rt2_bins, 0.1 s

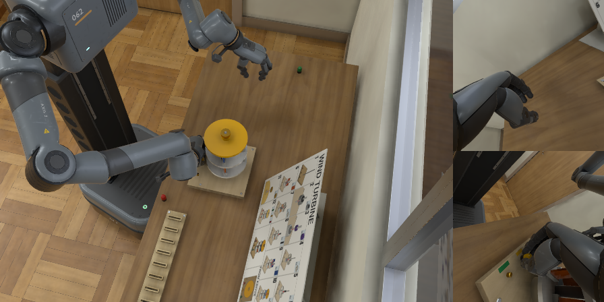R 420 -31 40, 21 27 -94, -67 74 6, 7, tips 17 33 123, 24 56 125, 6 56 124, -14 43 56. L 435 261 156, 3 2 -100, -89 -46 -3, 30, tips 17 -23 124, 26 -70 125, 6 -70 124, -13 -40 67. Base. Camera 904 -566 1337, -29 40 -87, 84 55 -2

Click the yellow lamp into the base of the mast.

0 128 128 126 128 128 128 255 128 128 128 128 128 128 128 128 128 128 128 128 128 128 128 128 128 128 175 128 128 128 128 128 128 128 128 128 128 128 128 128 128 128
